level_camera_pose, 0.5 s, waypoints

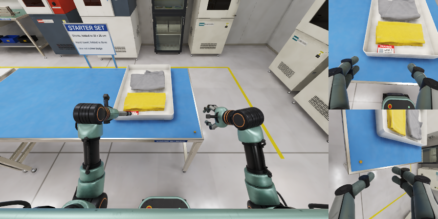R 224 520 385, -24 77 60, 1 -61 79, 38, tips 0 -28 146, 12 27 147, -12 27 147. L -242 505 392, 0 79 61, 100 0 0, 110, tips 0 64 146, 12 -63 147, -12 -63 147. Base. Head 0 50. Camera 682, 0 77 64, 100 0 0
R556630346476577560501439579038t500500500i500500500m500500500 L439626348500579561600500500110t500500500i500500500m500500500 B500500500 E500500

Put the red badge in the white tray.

done
